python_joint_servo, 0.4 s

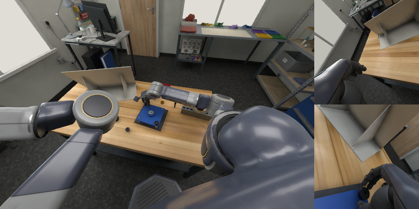R joints 52 63 -91 91 38 -62 45, 567 -219 866, 0 0 -100, 100 0 0, 33, tips 15 23 124, 24 70 125, 6 71 125, -10 40 65, -21 39 59. L joints -38 95 64 110 -69 -100 -66, 467 274 1120, 0 0 -100, -100 -1 0, 96, tips 15 12 123, 21 -106 124, 4 -106 125, -13 -107 122, -28 -104 102. Torso joints 581. Base. Head -30 50. Camera 101 -40 1438, 56 -32 -76, -50 -87 0
right.servo_j([0.916, 1.103, -1.581, 1.584, 0.663, -1.075, 0.788])
right.gripper.move(0.033)
right.move_thumb(0.015, 0.023, 0.124)
right.move_index(0.024, 0.070, 0.125)
right.move_middle(0.006, 0.071, 0.125)
right.move_ring(-0.010, 0.040, 0.065)
right.move_little(-0.021, 0.039, 0.059)
left.servo_j([-0.660, 1.662, 1.119, 1.928, -1.196, -1.739, -1.150])
left.gripper.move(0.096)
left.move_thumb(0.015, 0.012, 0.123)
left.move_index(0.021, -0.106, 0.124)
left.move_middle(0.004, -0.106, 0.125)
left.move_ring(-0.013, -0.107, 0.122)
left.move_little(-0.028, -0.104, 0.102)
torso.move(0.581)
base.move(0.000, 0.000, 0.000)
head.move(-0.518, 0.866)

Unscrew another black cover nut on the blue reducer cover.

right.servo_j([0.573, 1.033, -1.410, 1.428, 0.365, -1.687, 1.621])
right.move_ring(-0.010, 0.040, 0.066)
left.servo_j([-0.660, 1.663, 1.118, 1.928, -1.197, -1.739, -1.150])
